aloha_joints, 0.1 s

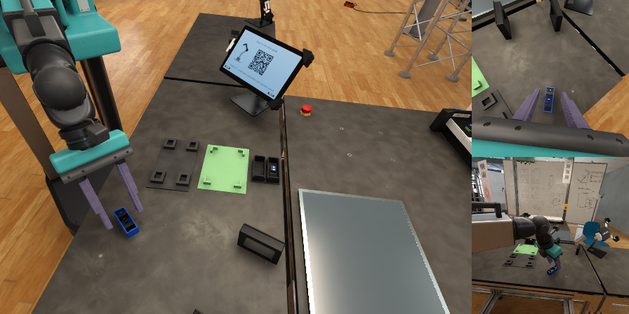R joints 7 89 103 4 -64 -8, 782 -69 954, 42 1 -91, 1 -100 0, 55. Torso joints 689. Camera 1153 -118 1459, -51 49 -71, 64 76 8
[0.115, 1.551, 0.103, 0.064, -1.117, -0.144, 0.43, 0.689]

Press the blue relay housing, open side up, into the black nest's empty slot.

[0.113, 1.528, 0.102, 0.064, -1.094, -0.144, 0.29, 0.689]
